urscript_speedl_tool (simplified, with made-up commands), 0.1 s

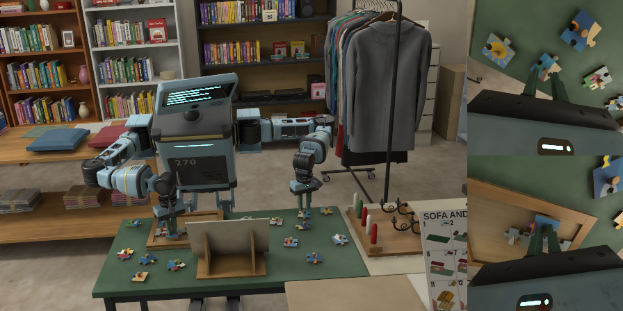R -297 909 1491, 0 100 1, -86 0 -50, 11. L 239 916 1643, 0 100 0, -94 0 -35, 26. Base. Camera 962, -2 38 93, 100 6 0

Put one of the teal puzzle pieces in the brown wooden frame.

right: speedl(in_tool([0.003, -0.004, 0.025, 0.00, 0.00, 0.00]), a=5)
right: rq_move(255)
left: speedl(in_tool([-0.006, 0.002, 0.061, 0.00, 0.00, 0.00]), a=5)
left: rq_move(196)
set_base([0.000, 0.000, 0.00])
